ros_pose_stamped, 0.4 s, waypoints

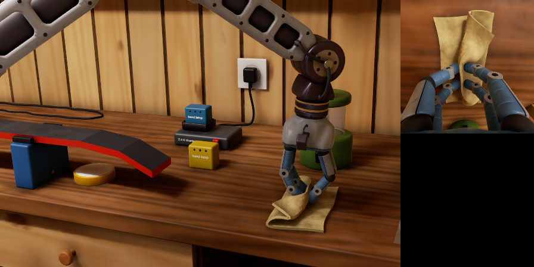R 945 8 893, -7 5 -100, -84 53 9, 4, tips 18 -19 146, 18 1 146, -18 -1 145, -18 -20 146. Base. Camera 514 -941 1337, 23 92 -30, 97 -26 -4
pose: {position: {x: 0.9448, y: 0.0084, z: 0.8928}, orientation: {x: 0.483, y: -0.874, z: -0.041, w: 0.020}}
gripper: {position: 0.0036}
thumb: {thumb_x: 0.0184, thumb_y: -0.0188, thumb_z: 0.1462}
index: {index_x: 0.0184, index_y: 0.0008, index_z: 0.1455}
middle: {middle_x: -0.0184, middle_y: -0.0014, middle_z: 0.1451}
ring: {ring_x: -0.0184, ring_y: -0.0200, ring_z: 0.1460}
base: {forward: 0.0000, left: 0.0000, turn_left: 0.000}

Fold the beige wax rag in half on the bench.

pose: {position: {x: 0.9462, y: 0.0080, z: 0.8777}, orientation: {x: 0.484, y: -0.875, z: -0.002, w: 0.001}}
gripper: {position: 0.0000}
thumb: {thumb_x: 0.0183, thumb_y: -0.0099, thumb_z: 0.1431}
index: {index_x: 0.0184, index_y: -0.0112, index_z: 0.1393}
middle: {middle_x: -0.0184, middle_y: -0.0109, middle_z: 0.1394}
ring: {ring_x: -0.0184, ring_y: -0.0090, ring_z: 0.1424}
base: {forward: -0.0001, left: 0.0001, turn_left: 0.000}
